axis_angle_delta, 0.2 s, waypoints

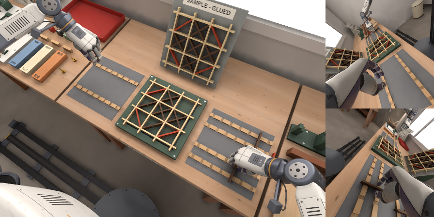R 483 -320 23, -1 8 -100, 11 99 8, 6, tips 15 32 125, 15 62 126, 7 44 74, -10 40 66, -21 39 60. L 550 349 138, 0 0 -100, -2 100 0, 17, tips 15 -31 124, 24 -62 125, 6 -62 125, -10 -40 66, -21 -39 59. Camera 262 -196 740, 36 27 -89, 52 -85 -5

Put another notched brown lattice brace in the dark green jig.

right position: 0.0 0.0 -0.2; gripper: 0.5; thumb: -0.1 0.0 0.0; index: 0.0 0.0 0.0; middle: 0.0 0.0 0.0; little: 0.0 0.0 0.0
left position: 0.0 0.0 0.0; gripper: 1.6; thumb: 0.0 0.0 0.0; index: 0.0 0.0 0.0; middle: 0.0 0.0 0.0; little: 0.0 0.0 0.0
